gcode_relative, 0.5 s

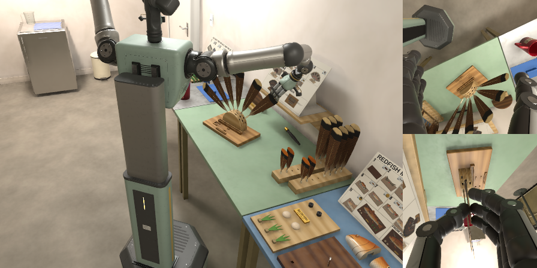R 441 -520 349, 18 50 -85, -87 49 10, 0, tips 0 -9 144, 23 7 147, 0 7 146, -23 7 147. L 478 198 564, 0 0 -100, 99 16 0, 126, tips 0 76 145, 23 -74 147, 0 -74 147, -23 -74 147. Base. Camera -1193 -636 1120, 80 26 -54, 32 -95 1

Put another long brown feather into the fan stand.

T1 G91 G1 X2.5 Y3.8 Z-8.7 A1.4 B-1.1 C0.1 S0.0
T2 G91 G1 X0.3 Y0.3 Z-0.1
